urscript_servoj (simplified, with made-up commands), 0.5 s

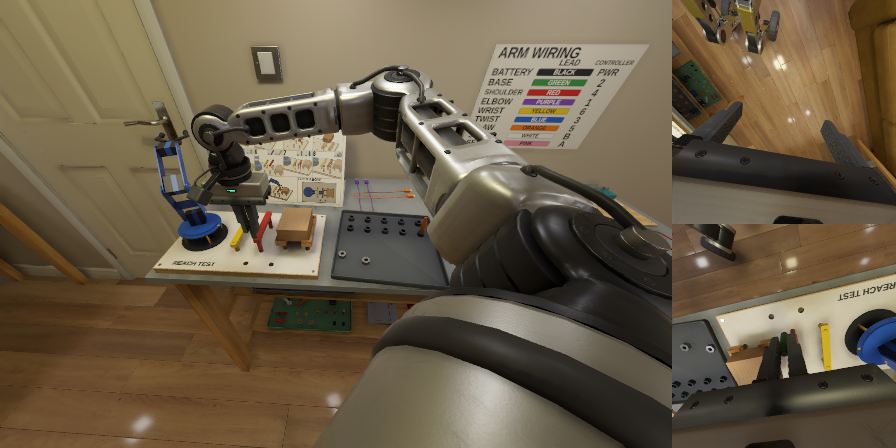R joints 103 43 -106 90 -80 83 -83, 489 -220 133, -1 -1 -100, 78 63 -1, 11. L joints 21 113 20 124 -46 108 -139, 236 327 343, 0 0 -100, 0 100 0, 110. Torso joints 372. Base. Head -48 40. Camera 97 -64 455, 51 -57 -64, -75 -67 0
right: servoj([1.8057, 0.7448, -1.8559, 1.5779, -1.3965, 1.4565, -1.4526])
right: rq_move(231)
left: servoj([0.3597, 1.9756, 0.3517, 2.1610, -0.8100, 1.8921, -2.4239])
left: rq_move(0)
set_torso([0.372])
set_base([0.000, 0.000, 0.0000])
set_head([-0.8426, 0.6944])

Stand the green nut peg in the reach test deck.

right: servoj([1.6829, 0.6097, -1.8787, 1.4544, -1.4503, 1.3436, -1.4338])
right: rq_move(254)
left: servoj([0.3591, 1.9768, 0.3527, 2.1582, -0.8082, 1.8932, -2.4254])
